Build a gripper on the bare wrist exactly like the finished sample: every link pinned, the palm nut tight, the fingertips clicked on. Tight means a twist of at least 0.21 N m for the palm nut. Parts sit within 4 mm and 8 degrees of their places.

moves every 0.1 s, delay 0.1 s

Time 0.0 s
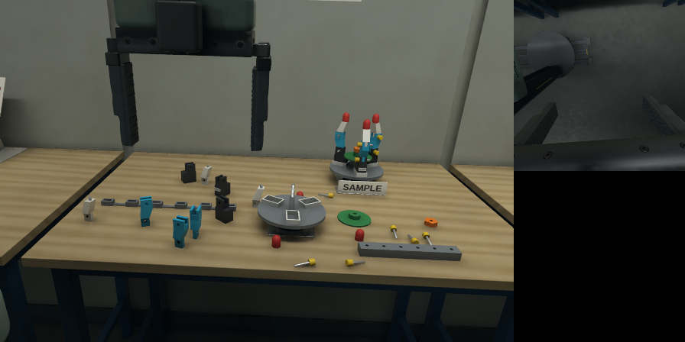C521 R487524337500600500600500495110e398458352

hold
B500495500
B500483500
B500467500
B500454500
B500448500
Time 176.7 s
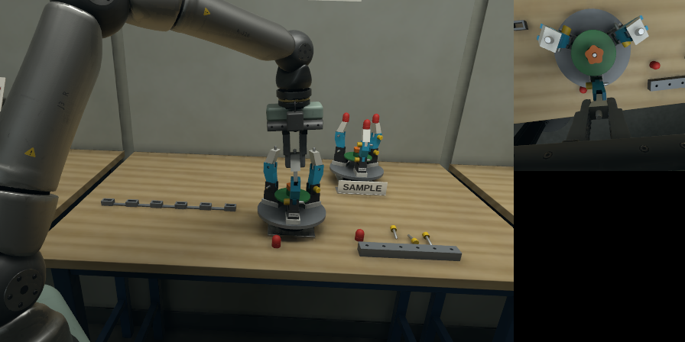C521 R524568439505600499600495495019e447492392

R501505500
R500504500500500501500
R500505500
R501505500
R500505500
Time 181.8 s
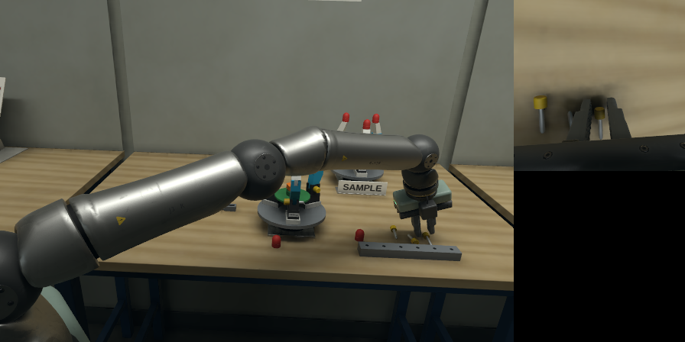C521 R604610445533592523594468495019e502552394

R500501500500500500481
hold
hold
hold
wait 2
R500497500500499500500
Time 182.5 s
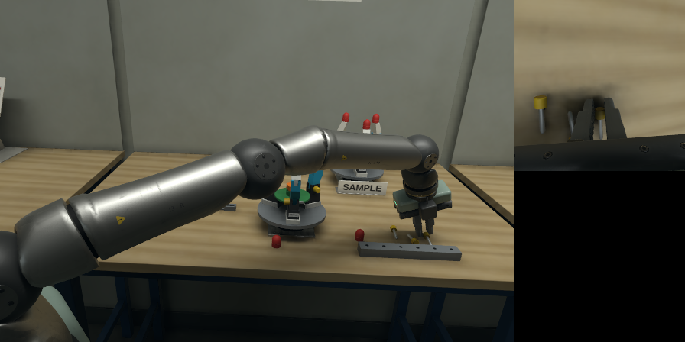C521 R604610445533592523594467495013e502552394

R497491500500498500500
R485476500499493501500
R469463500498486503500
R452454498497478505500
R440452496496472506500e466435494
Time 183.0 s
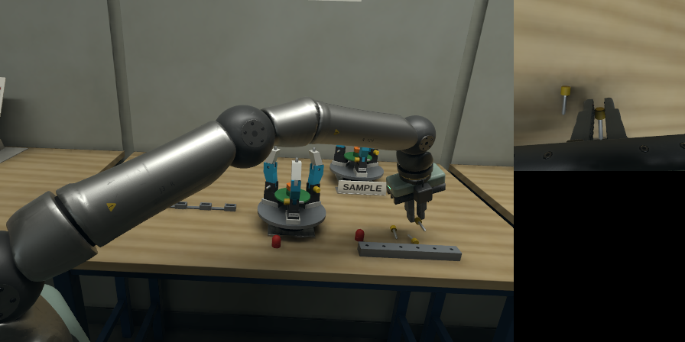C521 R591595444524593527594471516013e494531394

R433450495496469506500e464441492
R432450495495468506500
R432450494493468505500
R433451494493468504500
R433458494493468504500
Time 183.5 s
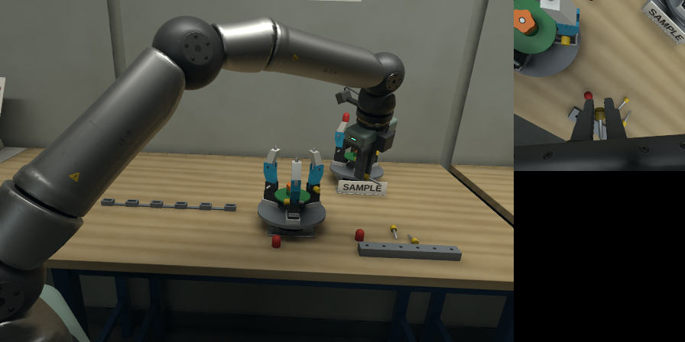C521 R551566442498597524566484573013e474503388

R434468493492468503500
R435481493492468502500
R436492493492468501500
R440500493492470500500
R447505494493474499500
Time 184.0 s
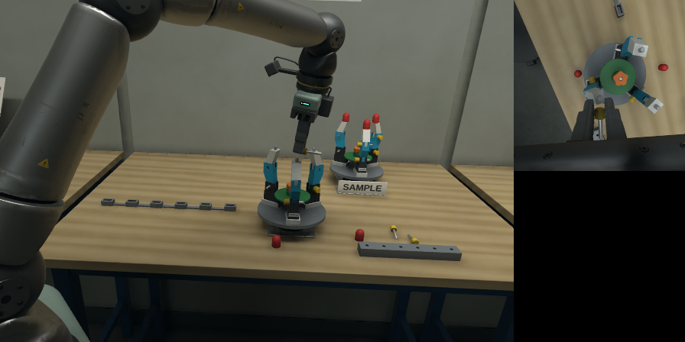C521 R519559439488599506519496598013e455489381

R465515496496482500500
R482526498498490500500
R493533499499496500500
R497533500e501504509
R501525500
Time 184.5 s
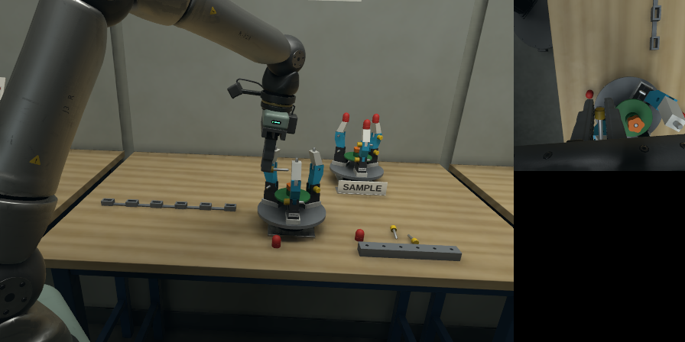C521 R508573438488599500500500600013e451487381

R501513501
R500504500
hold
R500500500
hold
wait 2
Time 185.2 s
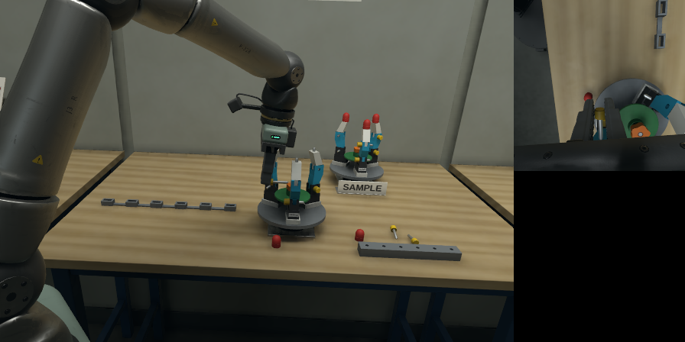C521 R509577438488599500500500600013e451488382

R501500500
R502500500
R503500500
R505500499
R506500499
R506500500
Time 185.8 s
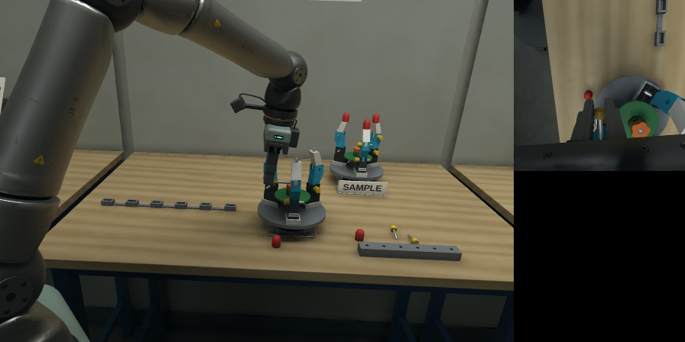C521 R511577438488599500501500600013e452489383

R505500501
R505500500
R505500500
R506500500
R506500500
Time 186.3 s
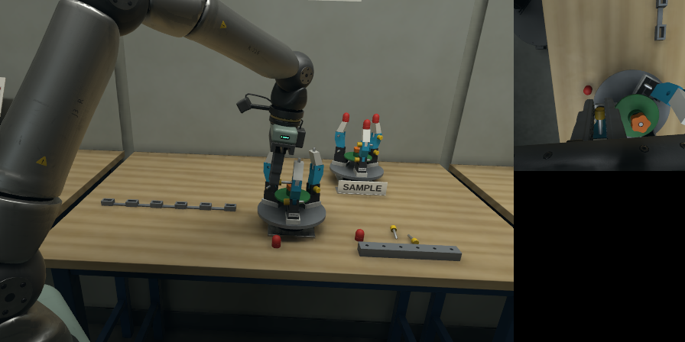C521 R514577438488599500500500600013e454490384

R505500500
R505500500
R506500499
R506500499
R505500500
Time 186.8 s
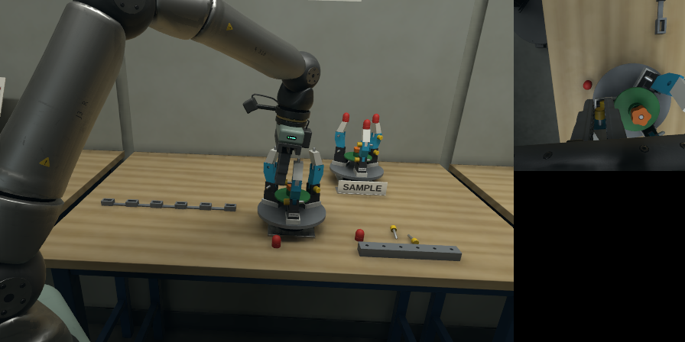C521 R517577437488599500501500600013e456491384

R505500501
R505500500
R504500500
hold
hold
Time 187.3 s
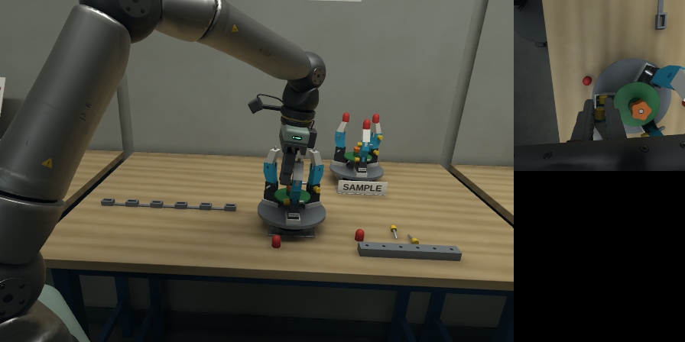C521 R519577438487599500500500600013e457492385

R500500500
R499500500
hold
hold
hold
R500500500499500500510
